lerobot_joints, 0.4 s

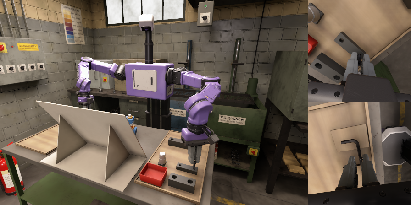R joints 137 68 33 125 72 85 109, 407 -293 49, 0 -1 -100, -100 -8 0, 15. L joints 89 56 89 59 -56 -106 -106, 593 479 63, 0 0 -100, -61 79 0, 12. Torso joints 780. Base. Camera 1122 577 453, -85 -43 -30, -45 89 -1
{"right_j1.pos": 137.0, "right_j2.pos": 67.6, "right_j3.pos": 32.8, "right_j4.pos": 125.4, "right_j5.pos": 71.9, "right_j6.pos": 84.5, "right_j7.pos": 109.2, "right_grip.pos": 15, "left_j1.pos": 88.7, "left_j2.pos": 56.0, "left_j3.pos": 88.7, "left_j4.pos": 59.4, "left_j5.pos": -55.8, "left_j6.pos": -105.7, "left_j7.pos": -105.7, "left_grip.pos": 13, "t1.pos": 780.0, "forward.pos": 0.0, "left.pos": 0.0, "turn_left.pos": 0.0}

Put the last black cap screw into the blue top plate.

{"right_j1.pos": 137.0, "right_j2.pos": 67.7, "right_j3.pos": 32.8, "right_j4.pos": 125.3, "right_j5.pos": 71.9, "right_j6.pos": 84.6, "right_j7.pos": 109.2, "right_grip.pos": 15, "left_j1.pos": 96.7, "left_j2.pos": 58.8, "left_j3.pos": 86.9, "left_j4.pos": 75.6, "left_j5.pos": -49.4, "left_j6.pos": -114.2, "left_j7.pos": -80.6, "left_grip.pos": 1, "t1.pos": 779.8, "forward.pos": 0.0, "left.pos": 0.0, "turn_left.pos": 0.0}
